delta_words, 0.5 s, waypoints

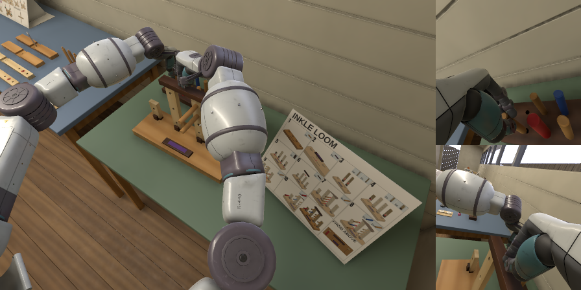R -132 553 660, -30 94 19, -41 -30 86, 0, tips 19 57 150, 26 67 156, 9 56 79. L -227 724 942, 1 100 1, -12 1 -99, 6, tips 22 -44 153, 33 -65 154, 9 -74 154. Base. Camera 1637, -2 81 59, 100 3 0

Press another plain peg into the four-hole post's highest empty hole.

R down 20 away 6 tipright 1t506521491i505469486m500500500 L left 77 down 4 away 9 tipaway 12 cw 14 tipleft 6 close 6t501485495i499505498m499509497 B500500500
